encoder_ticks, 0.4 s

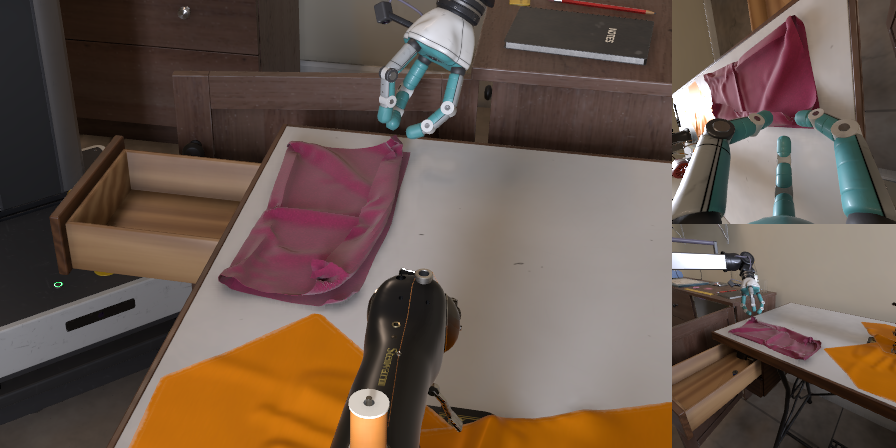R joints -26 233 233 -39 -101 -68, 891 236 820, 10 -64 -76, 3 77 -64, 30, tips 0 -23 147, 20 12 147, -20 11 147. Torso joints 527. Camera 1883 -502 1458, -71 46 -54, 54 84 0
1756,233,233,1603,903,1271,30,0,-23,147,20,12,147,-20,11,147,527

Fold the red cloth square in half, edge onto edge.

1757,232,233,1610,905,1271,30,0,-23,147,20,12,147,-20,11,147,575
